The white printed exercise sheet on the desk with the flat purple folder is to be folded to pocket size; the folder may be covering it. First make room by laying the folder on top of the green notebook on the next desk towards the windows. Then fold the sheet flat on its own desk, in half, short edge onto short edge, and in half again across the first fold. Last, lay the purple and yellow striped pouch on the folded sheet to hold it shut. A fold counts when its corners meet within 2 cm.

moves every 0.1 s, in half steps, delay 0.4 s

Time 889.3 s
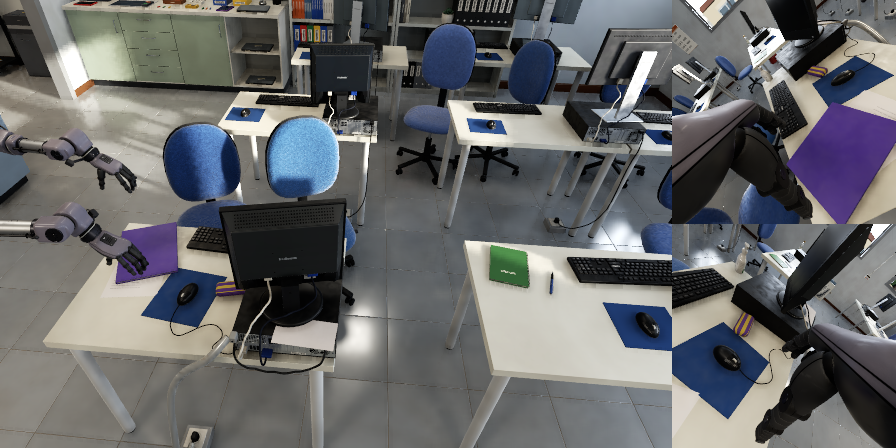C539 R335737490500600500600500492096t515488623i526605624m505606625r484606622l460602603e234673465 L287734590500600500400500508096t515512623i526395624m505394625r484394622l460398603e182682595

hold
R507498477497502497500
R516494440493506496500
R522490415489508493500
R522486411489508493500
R520486410489508493500
R520482410489508493500
R518480412487506493500
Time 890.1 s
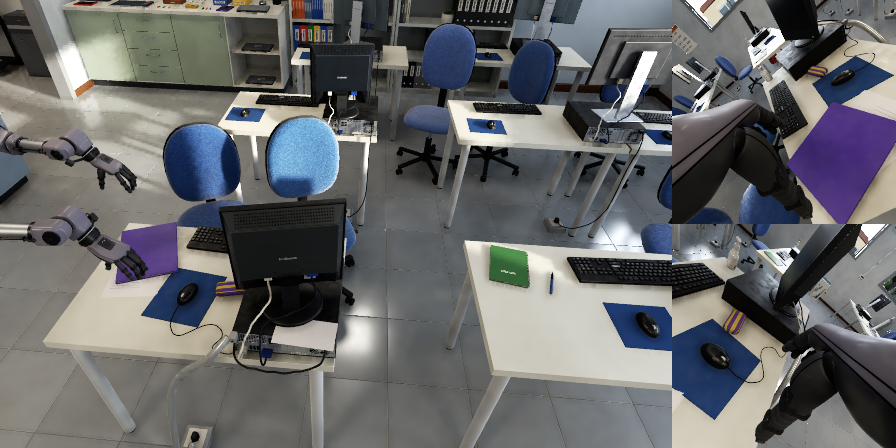C539 R337737484501600497599498490096t515488623i526605624m505606625r484606622l460602603e234674463 L287734590500600500400500508096t515512623i526395624m505394625r484394622l460398603e182682595

R516478413487506493500
R514478413487508493500
R514476411487508493500
R513472415489508493500
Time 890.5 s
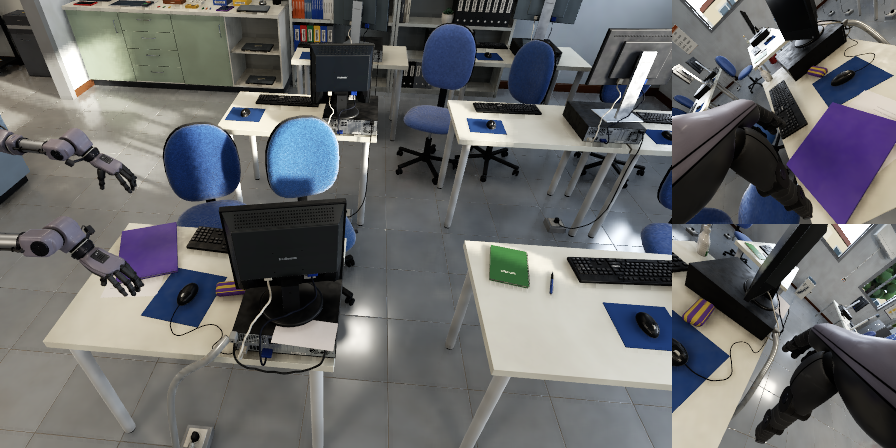C539 R342733462507599488598492484096t515488623i526605624m505606625r484606622l460602603e235675454 L287734590500600500400500508096t515512623i526395624m505394625r484394622l460398603e182682595

R511470416489508493500
R506478436491504496500
R502490472495502497500
R501498496
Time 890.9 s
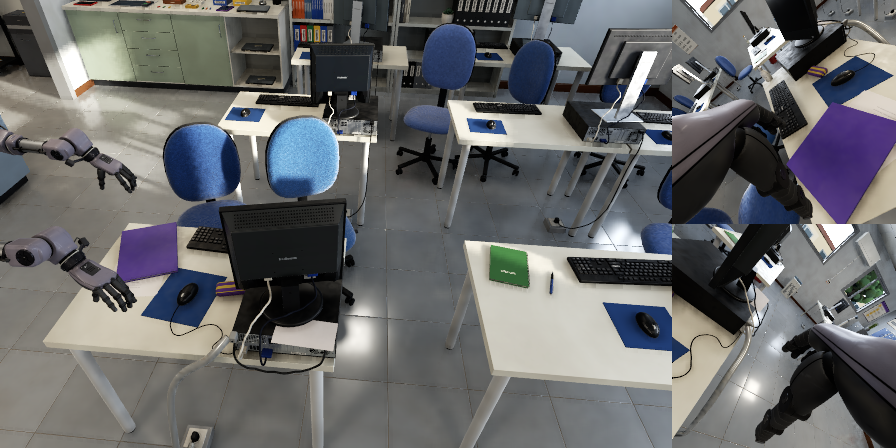C539 R346728443511597479597485480096t515488623i526605624m505606625r484606622l460602603e236675446 L287734590500600500400500508096t515512623i526395624m505394625r484394622l460398603e182682595

R500502502500500500500
hold
hold
R500500500
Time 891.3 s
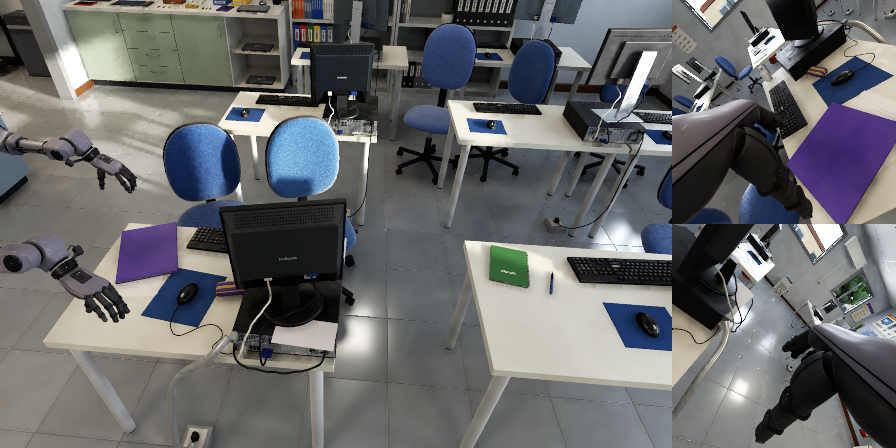C539 R347724432513596474596480478096t515488623i526605624m505606625r484606622l460602603e236674440 L287734590500600500400500508096t515512623i526395624m505394625r484394622l460398603e182682595

R501500496497500497500
R505498489494500492500
R508498483491500488500
R514494476486500482500
R518488475483498476500
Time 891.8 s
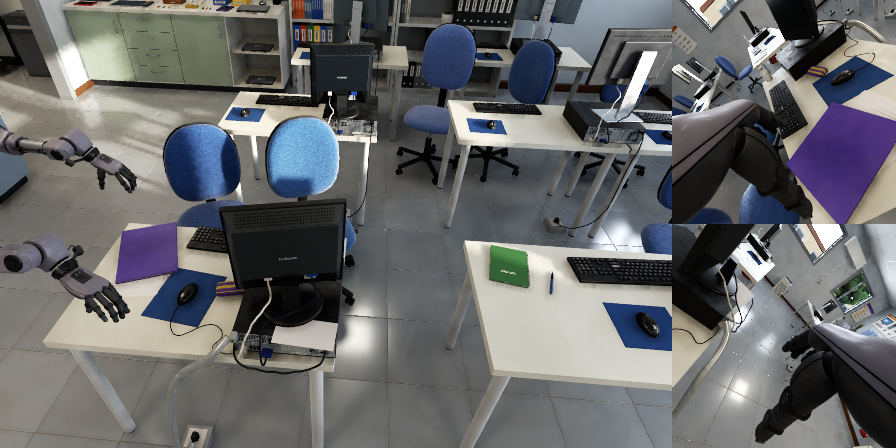C539 R347724432514595474596480478096t515488623i526605624m505606625r484606622l460602603e236674440 L287734590500600500400500508096t515512623i526395624m505394625r484394622l460398603e182682595

R522478476480494469500
R523468479479490465500
R528452486480484461500
R530438495479478456500
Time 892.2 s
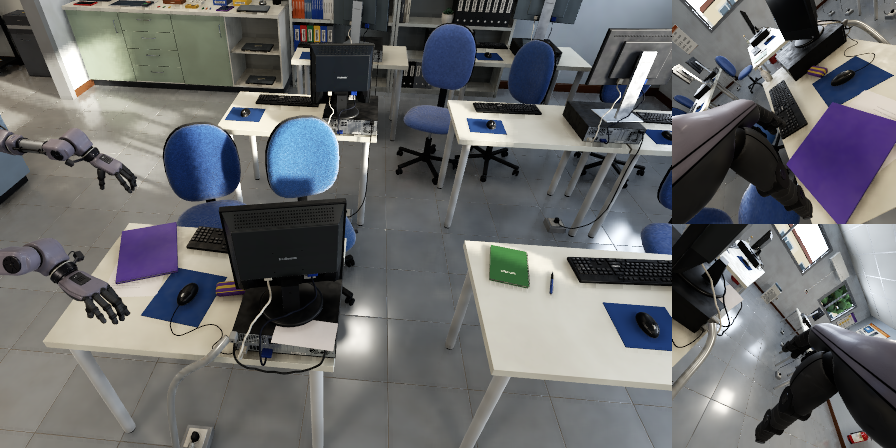C539 R350723428524591466593468480096t515488623i526605624m505606625r484606622l460602603e235675440 L287734590500600500400500508096t515512623i526395624m505394625r484394622l460398603e182682595

R525430508480472454500
R519424523480464452500
R510428537481456457500
R499436551479450465500
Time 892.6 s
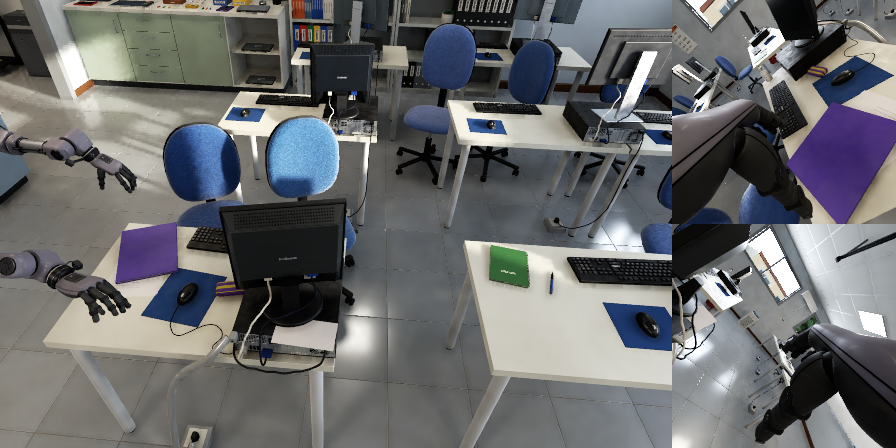C539 R357714424550575457582443495096t515488623i526605624m505606625r484606622l460602603e231678439 L287734590500600500400500508096t515512623i526395624m505394625r484394622l460398603e182682595

R483448564478444470500
R467466572478438479500
R454488578477434491500
R440510574475434502500
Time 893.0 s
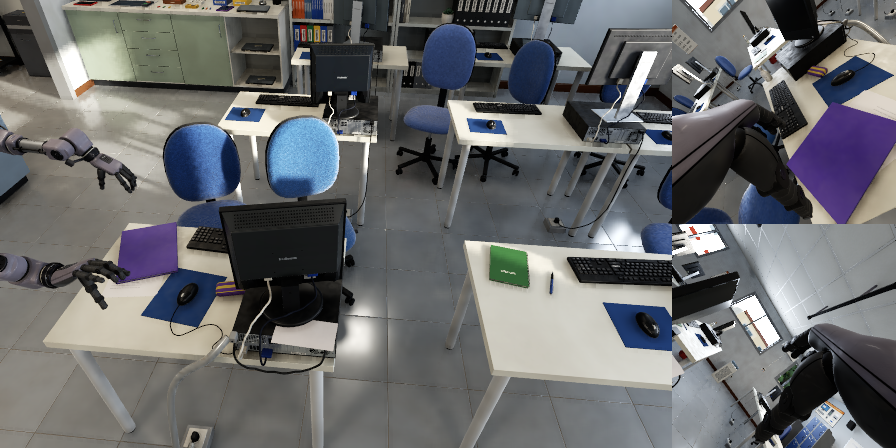C539 R361699429579551466559422521096t515488623i526605624m505606625r484606622l460602603e228680437 L287734590500600500400500508096t515512623i526395624m505394625r484394622l460398603e182682595

R428530566473436512500
R418550553470438522500
R407564538470440532500
R401574519468448540500
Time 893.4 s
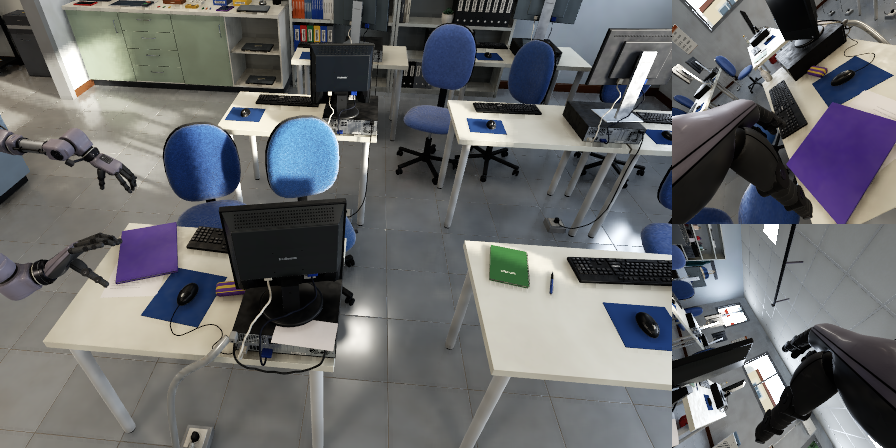C539 R354691448594534503526423558096t515488623i526605624m505606625r484606622l460602603e223682435 L287734590500600500400500508096t515512623i526395624m505394625r484394622l460398603e182682595

R400576500467456546500
R395574482464462549500
R397566466466470552500
R401558457466478552500
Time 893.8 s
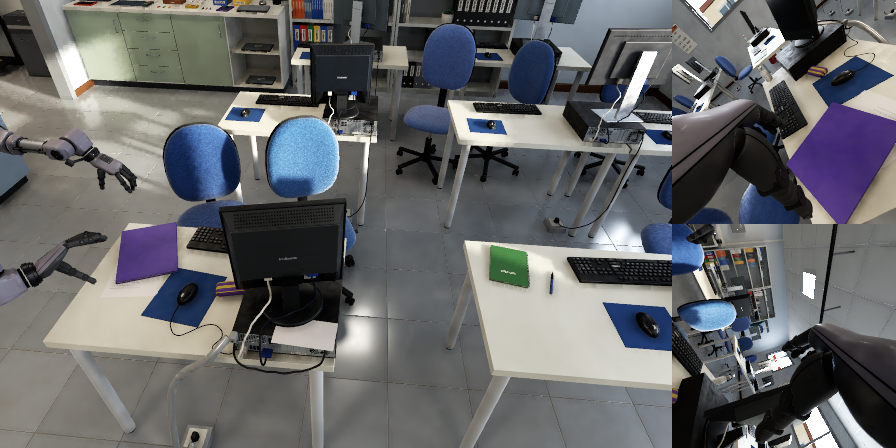C539 R334703459578554532507441581096t515488623i526605624m505606625r484606622l460602603e218684433 L287734590500600500400500508096t515512623i526395624m505394625r484394622l460398603e182682595

R407548450466484550500
R417534450469488544500
R425524450472492541500
R436516455475496535500
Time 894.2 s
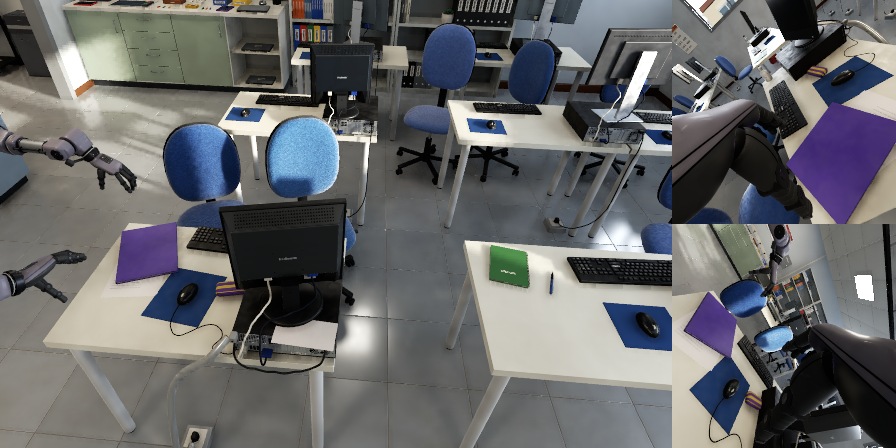C539 R314718455550581532501463593096t515488623i526605624m505606625r484606622l460602603e214685430 L287734590500600500400500508096t515512623i526395624m505394625r484394622l460398603e182682595

R447510461479498528500
R462506471485500521500
R472504479488500516500
R486500491494500509500
